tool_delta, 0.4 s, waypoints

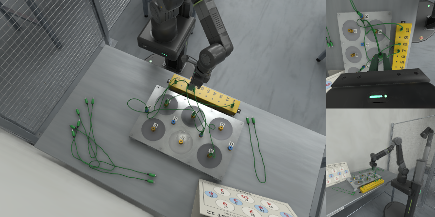R 127 974 508, -24 97 -7, 31 14 94, 12. Base. Camera 1195, 0 93 38, 100 0 0

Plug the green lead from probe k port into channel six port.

R442567539509541465488 B500500500
